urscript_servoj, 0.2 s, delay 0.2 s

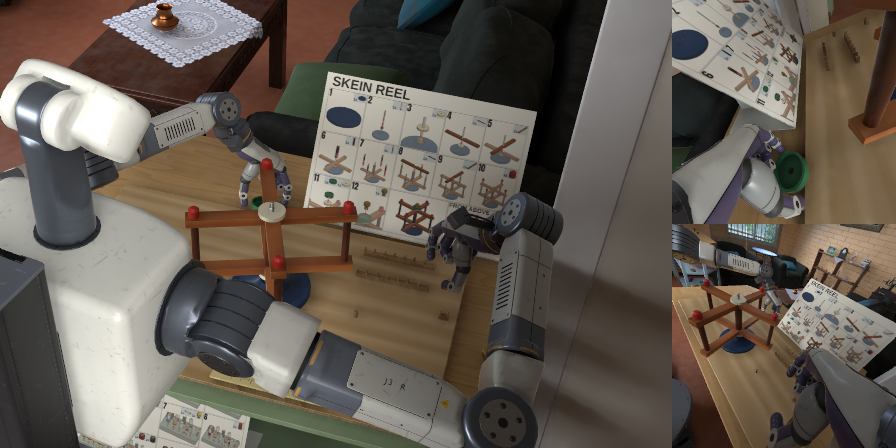R joints 20 73 -4 101 108 -82 -16, 456 -377 932, -21 27 -94, 79 62 0, 36, tips 15 12 111, 15 82 113, 6 44 75, -10 40 66, -21 40 59. L joints 68 6 -57 31 80 -65 -37, 711 60 743, -19 -3 -98, -60 79 9, 47, tips 15 -5 125, 15 -89 125, 6 -44 74, -10 -40 66, -21 -39 60. Torso joints 592. Base. Camera -631 -614 1928, 72 28 -64, 40 -92 6
servoj([0.3549, 1.2806, -0.0650, 1.7591, 1.8913, -1.4240, -0.2817]) # right
rq_move(160) # right
set_thumb([0.015, 0.012, 0.111]) # right
set_index([0.015, 0.082, 0.113]) # right
set_middle([0.006, 0.044, 0.075]) # right
set_ring([-0.010, 0.040, 0.066]) # right
set_little([-0.021, 0.040, 0.059]) # right
servoj([1.1944, 0.1126, -0.9939, 0.5339, 1.3939, -1.1308, -0.6453]) # left
rq_move(131) # left
set_thumb([0.015, -0.005, 0.125]) # left
set_index([0.015, -0.089, 0.125]) # left
set_middle([0.006, -0.044, 0.074]) # left
set_ring([-0.010, -0.040, 0.066]) # left
set_little([-0.021, -0.039, 0.060]) # left
set_torso([0.592])
set_base([0.000, 0.000, 0.0000])

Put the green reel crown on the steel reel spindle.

rq_move(159) # right
set_thumb([0.015, 0.012, 0.112]) # right
set_index([0.015, 0.082, 0.112]) # right
servoj([1.1936, 0.1136, -0.9943, 0.5367, 1.3928, -1.1294, -0.6438]) # left
rq_move(150) # left
set_thumb([0.015, -0.009, 0.125]) # left
set_index([0.015, -0.083, 0.125]) # left
set_ring([-0.010, -0.040, 0.067]) # left
set_base([0.000, 0.000, 0.0001])
